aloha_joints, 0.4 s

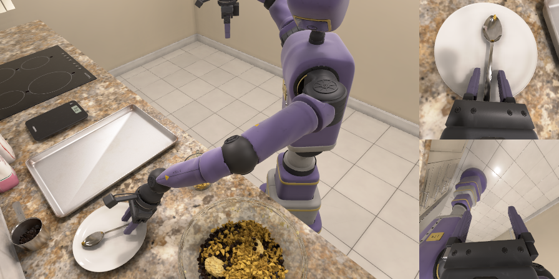R joints 149 74 -112 107 -66 116 -144, 267 -292 295, 0 0 -100, 0 -100 0, 68. L joints 87 39 -121 53 61 -31 -110, 543 337 31, 62 28 -73, 42 -91 0, 32. Torso joints 428. Camera 247 688 697, 9 -71 -70, -100 -6 -7
[1.527, 0.680, -2.119, 0.922, 1.067, -0.549, -1.912, 0.46, 2.602, 1.296, -1.950, 1.871, -1.144, 2.026, -2.517, 1.00, 0.428]

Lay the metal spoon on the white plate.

[1.659, 0.778, -2.114, 1.129, 1.027, -0.669, -1.886, 0.46, 2.602, 1.297, -1.950, 1.872, -1.144, 2.027, -2.516, 1.00, 0.428]
